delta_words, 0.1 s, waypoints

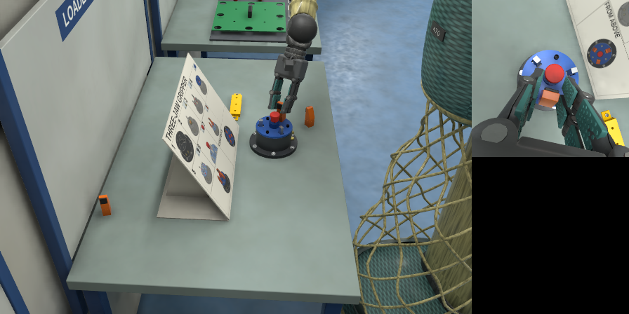R 132 819 1243, -25 88 -39, -84 1 55, 30. Base. Camera 944, 0 63 77, 100 0 0

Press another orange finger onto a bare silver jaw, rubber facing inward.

R up 1 cw 1 B500500500
